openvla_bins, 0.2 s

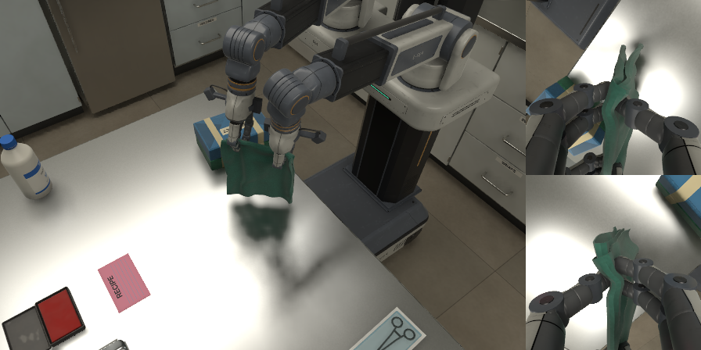R -57 -70 1016, -9 74 67, 29 -62 73, 0, tips 0 -7 144, 12 7 145, -12 8 145. L 45 -45 994, 1 40 92, -30 88 -38, 0, tips 0 7 143, 12 -7 145, -12 -8 145. Camera 1810, 0 -64 -77

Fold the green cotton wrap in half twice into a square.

132 118 137 132 129 128 0 128 128 128 128 128 128 128 128 128 134 118 138 127 127 129 0 128 128 128 128 128 128 128 128 128
